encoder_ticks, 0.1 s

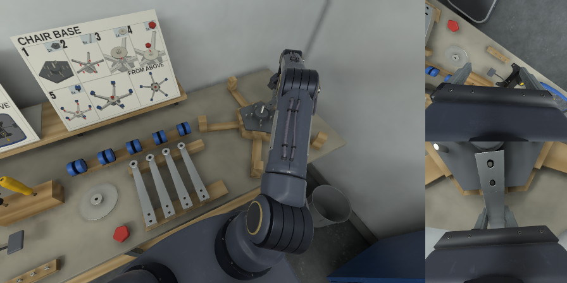R joints 31 58 -22 38 1 67 31, 534 -618 849, 2 -8 -100, 95 32 -1, 33. L joints -21 -26 -36 110 -35 87 16, 228 423 1083, 0 0 -100, -48 88 0, 110. Torso joints 505. Base. Camera 36 -31 1507, 51 -24 -82, -43 -90 0
2402,2713,1797,2485,2058,2815,2396,33,1806,1752,1633,3298,1653,3035,2233,110,505,0,0,2048

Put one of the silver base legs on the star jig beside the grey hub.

2401,2714,1796,2486,2058,2814,2399,54,1807,1752,1633,3298,1653,3036,2233,110,505,0,0,2048
